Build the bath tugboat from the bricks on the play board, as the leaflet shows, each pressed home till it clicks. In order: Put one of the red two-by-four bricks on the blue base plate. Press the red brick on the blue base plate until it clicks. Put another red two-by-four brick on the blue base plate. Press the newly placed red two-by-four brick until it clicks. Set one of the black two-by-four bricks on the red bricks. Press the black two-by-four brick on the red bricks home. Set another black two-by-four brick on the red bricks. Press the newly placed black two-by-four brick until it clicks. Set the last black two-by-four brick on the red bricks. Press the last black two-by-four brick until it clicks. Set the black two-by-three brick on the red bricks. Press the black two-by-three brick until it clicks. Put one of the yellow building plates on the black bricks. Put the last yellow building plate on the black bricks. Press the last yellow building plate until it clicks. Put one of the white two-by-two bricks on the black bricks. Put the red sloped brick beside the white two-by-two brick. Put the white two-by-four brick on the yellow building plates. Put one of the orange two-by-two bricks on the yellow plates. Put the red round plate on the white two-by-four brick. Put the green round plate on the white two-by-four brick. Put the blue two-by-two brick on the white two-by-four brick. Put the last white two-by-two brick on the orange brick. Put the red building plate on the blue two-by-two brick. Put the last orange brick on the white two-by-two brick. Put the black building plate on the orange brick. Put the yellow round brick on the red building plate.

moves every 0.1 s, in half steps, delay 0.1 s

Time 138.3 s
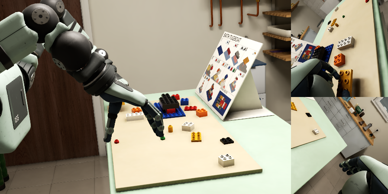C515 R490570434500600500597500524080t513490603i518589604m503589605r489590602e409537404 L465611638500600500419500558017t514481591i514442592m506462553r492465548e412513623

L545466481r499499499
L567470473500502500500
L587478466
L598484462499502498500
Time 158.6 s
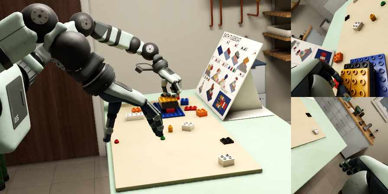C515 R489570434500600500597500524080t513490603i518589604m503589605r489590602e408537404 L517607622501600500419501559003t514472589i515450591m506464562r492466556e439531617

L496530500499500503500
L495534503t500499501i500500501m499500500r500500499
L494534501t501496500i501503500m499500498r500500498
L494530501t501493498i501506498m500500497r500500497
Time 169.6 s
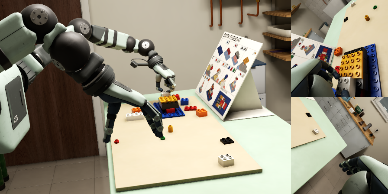C515 R489570434500600500597500524080t513490603i518589604m503589605r489590602e409537404 L511605634499600497422501563017t514481590i514441591m505462553r492464547e435536625

L497512502t500497499i500503499
L498502504t500501500i500500501
L498490504i500499500
L498480504t500502500
L502474511500496500500t500503500i500497500m500500501r500501501
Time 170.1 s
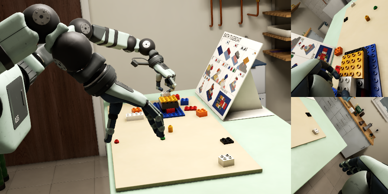C515 R490570434499600500597501524080t513490603i518589604m503589605r489590602e409537404 L512603634498600496422501563018t514482590i514441591m505462553r492464547e434536625

L505476520500488500500t499503500i499496500m500501504r500501504
L510488529502478499500m500500505
L511500535502468499500m500500505r500501505
L511506535502464499500m500500505r500501504
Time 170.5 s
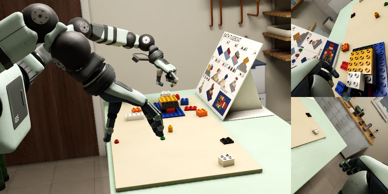C515 R490570434500600500597500524080t513490603i518589604m503589605r489590602e408537404 L513600639499600497415500553023t514485590i514437591m505462557r492465551e434535625

L512508532502462499500m500501504r500501504
L512508532502462499500m500501503
L511508531502464499500
L511512531503464501500
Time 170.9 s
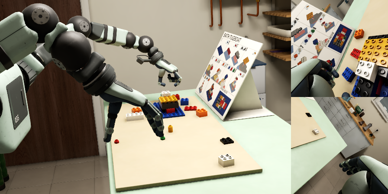C515 R490570434500600500597500524080t513490603i518589604m503589605r489590602e408537404 L516603647500600497404500527022t513485590i514437591m505463562r492466555e434534624

L511512531503462501500
L511512531502462499500
L511514531503462498500
L510516529503464501500
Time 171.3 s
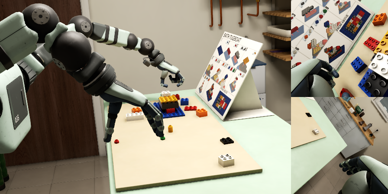C515 R490570434500600500597500524080t513490603i518589604m503589605r489590602e408537404 L519605654500600498400500499022t513485590i514437591m505463562r492466555e436534623

L511518526503466501500
L510522522502476499500
L506524515502488499500
L501514509
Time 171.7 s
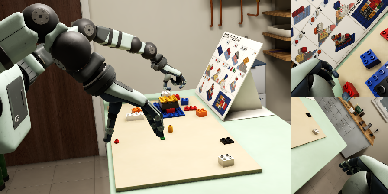C515 R490570434500600500597500524080t513490603i518589604m503589605r489590602e408537404 L521610659500600500402500479022t513485590i514437591m505463562r492466555e439536621

L499504503
hold
hold
L497506502t500499500i500501500
